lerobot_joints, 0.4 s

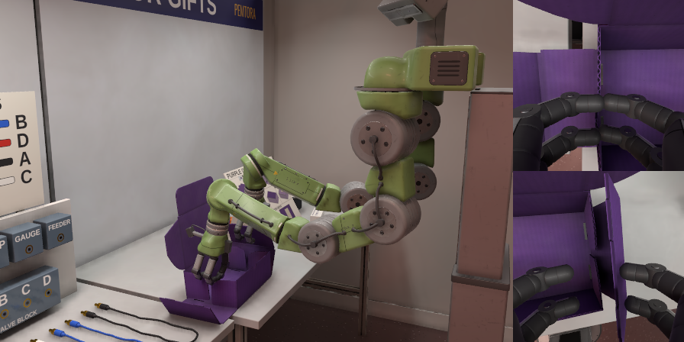R joints -19 -3 58 60 110 141 -130, 540 -109 126, 17 -21 -96, -4 -98 21, 41, tips 18 -30 131, 18 27 131, -18 34 131, -18 -28 131. L joints -10 -7 57 57 137 120 -122, 555 125 69, 18 0 -98, -1 -100 0, 0, tips 18 10 130, 18 -3 127, -18 -5 127, -18 7 132. Torso joints 718. Base. Camera -128 1230 635, 43 -88 -20, -90 -44 0
{"right_j1.pos": -18.7, "right_j2.pos": -2.8, "right_j3.pos": 58.2, "right_j4.pos": 59.9, "right_j5.pos": 109.9, "right_j6.pos": 140.8, "right_j7.pos": -130.2, "right_grip.pos": 33, "right_thumb_x.pos": 18.2, "right_thumb_y.pos": -29.9, "right_thumb_z.pos": 130.9, "right_index_x.pos": 18.4, "right_index_y.pos": 27.3, "right_index_z.pos": 131.2, "right_middle_x.pos": -18.4, "right_middle_y.pos": 33.7, "right_middle_z.pos": 130.7, "right_ring_x.pos": -18.4, "right_ring_y.pos": -27.6, "right_ring_z.pos": 131.5, "left_j1.pos": -9.7, "left_j2.pos": -6.8, "left_j3.pos": 57.5, "left_j4.pos": 56.8, "left_j5.pos": 137.3, "left_j6.pos": 119.7, "left_j7.pos": -121.8, "left_grip.pos": 0, "left_thumb_x.pos": 18.2, "left_thumb_y.pos": 9.8, "left_thumb_z.pos": 129.9, "left_index_x.pos": 18.4, "left_index_y.pos": -2.5, "left_index_z.pos": 127.0, "left_middle_x.pos": -18.4, "left_middle_y.pos": -4.9, "left_middle_z.pos": 126.8, "left_ring_x.pos": -18.4, "left_ring_y.pos": 7.1, "left_ring_z.pos": 132.5, "t1.pos": 718.3, "forward.pos": 0.0, "left.pos": 0.0, "turn_left.pos": 0.0}

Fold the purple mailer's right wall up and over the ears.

{"right_j1.pos": -12.1, "right_j2.pos": -5.6, "right_j3.pos": 60.3, "right_j4.pos": 63.2, "right_j5.pos": 117.3, "right_j6.pos": 142.3, "right_j7.pos": -135.4, "right_grip.pos": 39, "right_thumb_x.pos": 18.4, "right_thumb_y.pos": -32.9, "right_thumb_z.pos": 131.5, "right_index_x.pos": 18.4, "right_index_y.pos": 32.5, "right_index_z.pos": 131.4, "right_middle_x.pos": -18.4, "right_middle_y.pos": 34.0, "right_middle_z.pos": 132.1, "right_ring_x.pos": -18.4, "right_ring_y.pos": -33.3, "right_ring_z.pos": 132.1, "left_j1.pos": -9.7, "left_j2.pos": -6.8, "left_j3.pos": 56.1, "left_j4.pos": 56.5, "left_j5.pos": 138.1, "left_j6.pos": 118.3, "left_j7.pos": -121.0, "left_grip.pos": 0, "left_thumb_x.pos": 18.2, "left_thumb_y.pos": 7.4, "left_thumb_z.pos": 129.1, "left_index_x.pos": 18.4, "left_index_y.pos": -1.6, "left_index_z.pos": 129.5, "left_middle_x.pos": -18.4, "left_middle_y.pos": -3.4, "left_middle_z.pos": 129.2, "left_ring_x.pos": -18.4, "left_ring_y.pos": -1.6, "left_ring_z.pos": 128.7, "t1.pos": 717.6, "forward.pos": 0.0, "left.pos": -0.1, "turn_left.pos": 0.0}
